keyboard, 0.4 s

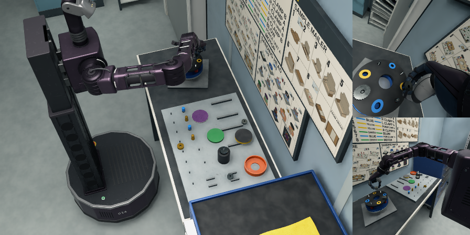R 0 1423 1510, 0 100 0, 41 0 91, 19, tips 13 21 104, 20 53 105, 5 53 106, -8 35 51, -18 34 46. Base. Camera 1577, -5 78 62, 100 7 0

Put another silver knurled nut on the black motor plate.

> d3 f7 w41 q4 x16 thumb 0 2 -1 index 0 -1 -1 middle 0 -1 0 ring 0 1 -2 little 0 0 -1
